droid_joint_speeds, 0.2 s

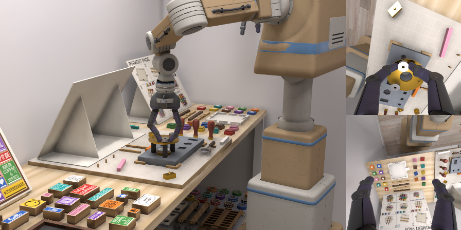R joints 132 30 -93 124 -84 40 95, 287 -194 401, 0 0 -100, 0 100 0, 126, tips 0 -74 146, 0 74 147. L joints 81 76 -107 114 -67 -12 -21, 264 447 103, 0 0 -100, 84 54 0, 18, tips 0 17 146, 0 -17 146. Torso joints 599. Base. Camera -598 1701 540, 54 -81 -23, -83 -56 1

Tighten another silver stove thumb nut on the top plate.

[0.00, 0.00, 0.00, 0.00, 0.00, 0.00, 0.00, 0.00, 0.000, 0.000, 0.000, 0.000, 0.000, 0.000, 0.00, 0.00, 0.00, 0.00, 0.00, 0.00, 0.00, 0.97, 0.000, 0.000, 0.000, 0.000, 0.000, 0.000, 0.000, 0.000, 0.000, 0.00]
